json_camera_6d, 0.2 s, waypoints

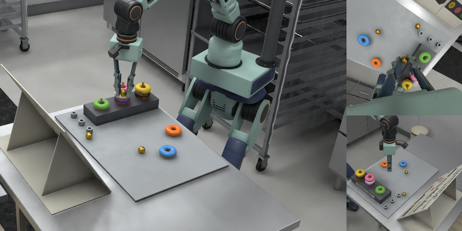R -163 -84 1895, -10 85 52, -98 -17 10, 22. Base. Camera 1098, 9 -85 -52
{"arm": {"position": [-0.163, -0.084, 1.895], "rotation": [-0.173, 0.502, -0.848, -0.980, -0.172, 0.098], "gripper": 0.022}, "base": [0.000, 0.000, 0.000]}

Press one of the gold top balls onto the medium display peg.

{"arm": {"position": [-0.150, -0.109, 1.920], "rotation": [-0.175, 0.503, -0.847, -0.980, -0.175, 0.098], "gripper": 0.000}, "base": [0.000, 0.000, 0.000]}
